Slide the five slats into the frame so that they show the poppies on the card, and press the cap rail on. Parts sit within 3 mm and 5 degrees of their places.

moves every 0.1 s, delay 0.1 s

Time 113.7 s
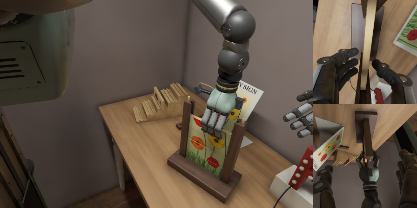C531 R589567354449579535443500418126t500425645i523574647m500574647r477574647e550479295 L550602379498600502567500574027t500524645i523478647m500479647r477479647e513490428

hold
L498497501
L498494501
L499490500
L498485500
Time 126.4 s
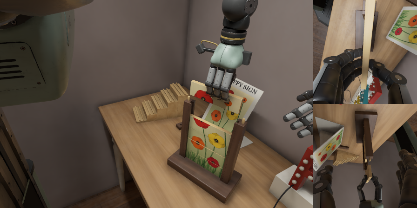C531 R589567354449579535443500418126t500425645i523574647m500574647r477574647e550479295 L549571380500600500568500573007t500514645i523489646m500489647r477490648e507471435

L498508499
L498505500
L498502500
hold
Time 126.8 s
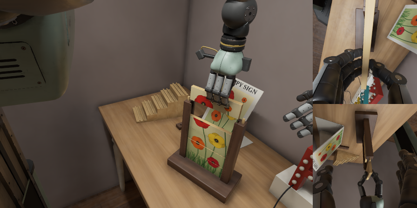C531 R589567354449579535443500418126t500425645i523574647m500574647r477574647e550479295 L549574379500600500568500573007t500514645i523489646m500489647r477490648e508474434

L499499500
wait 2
L499499501
L499500502499500500500
L500501502499500501500
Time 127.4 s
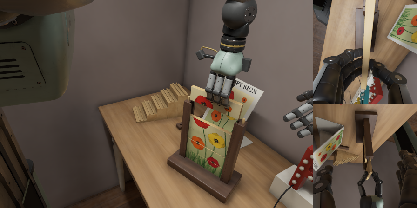C531 R589567354449579535443500418126t500425645i523574647m500574647r477574647e550479295 L549574379500600500568500573007t500514645i523489646m500489647r477490648e508474434

L500502501498500501500
L500502501
L499503500
L498504499
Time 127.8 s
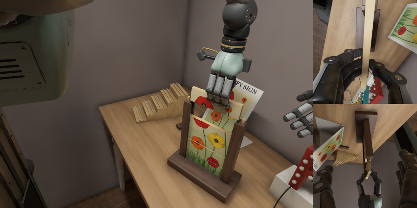C531 R589567354449579535443500418126t500425645i523574647m500574647r477574647e550479295 L550575380499600498568502573007t500514645i523489646m500489647r477490648e508475435

L498505499
L498505500
L498505501
L499505501
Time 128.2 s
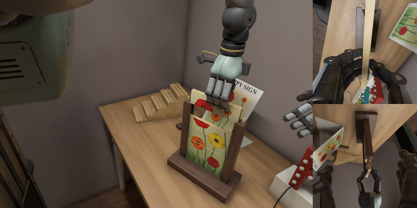C531 R589567354449579535443500418126t500425645i523574647m500574647r477574647e550479295 L550578380499600498568502573007t500514645i523489646m500489647r477490648e508477435

L499505502
L498505502
L498505501
L499505501
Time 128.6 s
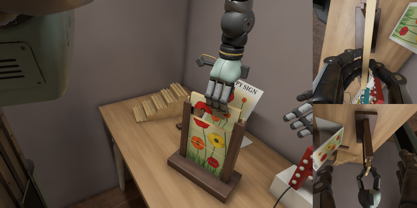C531 R589567354449579535443500418126t500425645i523574647m500574647r477574647e550479295 L550580380500600497568502573007t500514645i523489646m500489647r477490648e508478435

L499505501
L499505501500500500500
L499505501
L499505501
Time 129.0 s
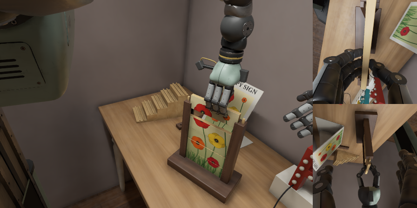C531 R589567354449579535443500418126t500425645i523574647m500574647r477574647e550479295 L550583380499600497568502573007t500514645i523489646m500489647r477490648e509480435

L499505501
L499504500
L499505500
L499505501
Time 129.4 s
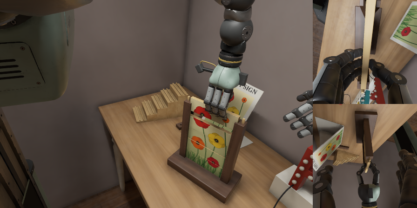C531 R589567354449579535443500418126t500425645i523574647m500574647r477574647e550479295 L550585380499600498568502573007t500514645i523489646m500489647r477490648e509481435

L499505501
L499504500
L498504500
L498504500
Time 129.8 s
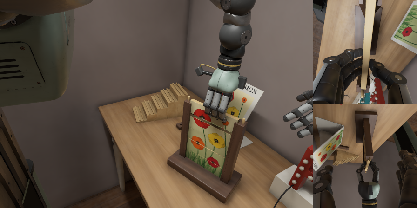C531 R589567354449579535443500418126t500425645i523574647m500574647r477574647e550479295 L550587380499600498568502573007t500514645i523489646m500489647r477490648e509483434

L498503499
L498502499
L498501500
L498501500
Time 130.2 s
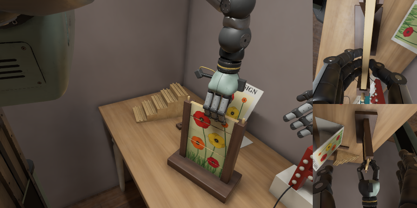C531 R590567354449579535443500418126t500425645i523574647m500574647r477574647e550479295 L550589380499600498568502573007t500514645i523489646m500489647r477490648e510484434

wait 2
Lt500490496i500505498m500507498r500507497
R498499500 Lt500496499i500502499m500502499r500503499
Lt500501500i500499500m500499500r500499500
hold
Lt500501500i500499500m500499500r500499500
Li500499500m500499500r500499500
Lt500503500i500497500m500497500r500497500
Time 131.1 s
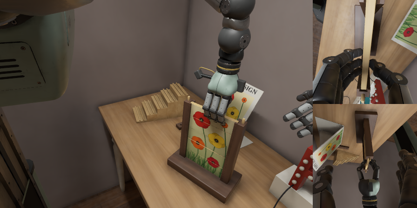C531 R589567354449579535443500418126t500425645i523574647m500574647r477574647e550479295 L550590380499600498568502573011t500516646i523487646m500488647r477488648e510484434

Lt500506499i500493500m500493499r500492499
Lt500510499i500490500m500490499r500490499
Lt500506499i500493500
Lm500495500
hold
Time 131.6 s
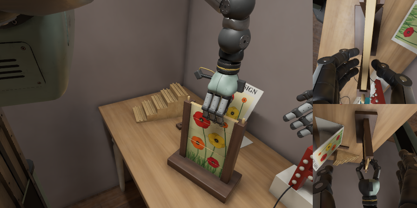C531 R589567354449579535443500418126t500425645i523574647m500574647r477574647e550479295 L549590380499600498568502573026t500523645i523479646m500480646r477480647e510484434

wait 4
L498500501
L498500502
hold
hold
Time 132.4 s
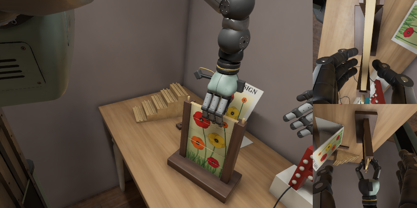C531 R589567354449579535443500418126t500425645i523574647m500574647r477574647e550479295 L549590380499600498568502573028t500524645i523478646m500478647r477478647e510484434

hold
L499497500t500504500i500496500m500496500r500496500e501496497
L499494499t500507500i500492500m500493500r500493500
L499491499t500508500i500492500m500492500r500492500
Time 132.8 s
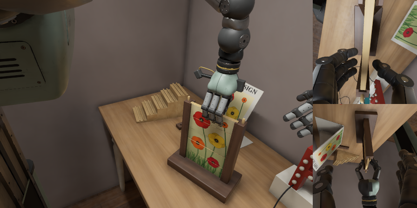C531 R589567354449579535443500418126t500425645i523574647m500574647r477574647e550479295 L550589380499600498568502573031t500525645i523477646m500476647r477476647e510483434

L498489500
L499486500
L499483501
L499480503500502500500
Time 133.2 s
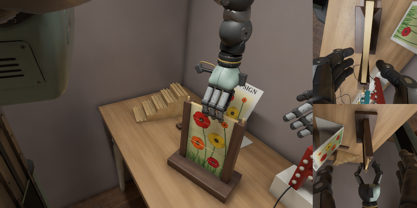C531 R589567354449579535443500418126t500425645i523574647m500574647r477574647e550479295 L550584380499600498568502573045t500532645i523470647m500470647r477469647e509481434

L499479507500504500500
L500484515500510500500
L500491523500516500500
L499496528500518500500
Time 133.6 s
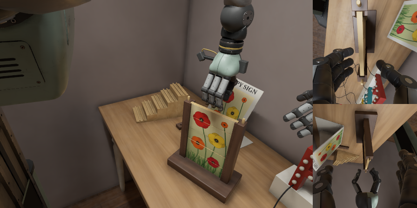C531 R589567354449579535443500418126t500425645i523574647m500574647r477574647e550479295 L550577385499600498576502565045t500532645i523470647m500469647r477469647e507475437

L498498529500519500500
L499499530500519500500
L500500529500518499500e491493510
L500501528500518499500
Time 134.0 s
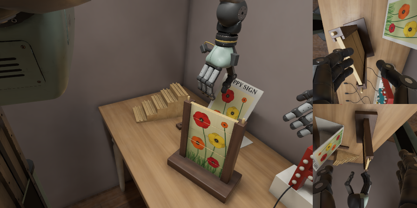C531 R589567354449579535443500418126t500425645i523574647m500574647r477574647e550479295 L550576396499600498590502544045t500532645i523470647m500469647r477469647e502473444

L499500528500519500500
L499500529500519500500
L499501530500519499500
L499502529500518499500
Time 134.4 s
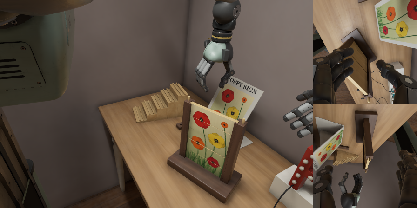C531 R589567354449579535443500418126t500425645i523574647m500574647r477574647e550479295 L550577410499600498599502513045t500532645i523470647m500469647r477469647e497470449

L499503529501519499500e493507512
L497504528501519499500e493509512
L495507528500519500500e493511512
L495508528500519500500e493513512
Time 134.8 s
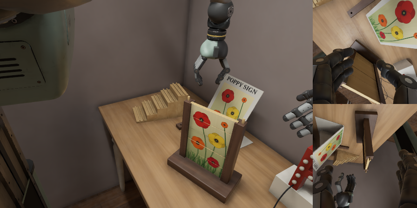C531 R589567354449579535443500418126t500425645i523574647m500574647r477574647e550479295 L550579423499600499599501484045t500532645i523470647m500469647r477469647e493471455

L494510527500518499500e492515513
L494511526501518499500e492515512
L493512526501519499500e494513509
L494512524500519500500e493512509
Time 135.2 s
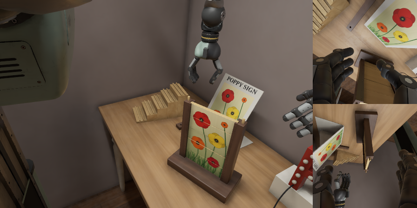C531 R589567354449579535443500418126t500425645i523574647m500574647r477574647e550479295 L548584436499600499590500457045t500532645i523470647m500469647r477469647e488477462

L495513524500519500500e494513508
L496514524500519499500
L496514522500518499500e496510505
L495517520501518499500e498515504
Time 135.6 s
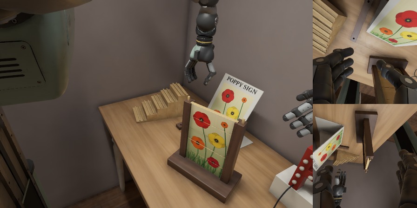C531 R589567354449579535443500418126t500425645i523574647m500574647r477574647e550479295 L546590447499600499574500433045t500532645i523470647m500469647r477469647e484481466

L494520519501519499500e499515503
L494522517500518500500e500516502
L496523514500515500500e501520501
L497525511500509499500e502520499
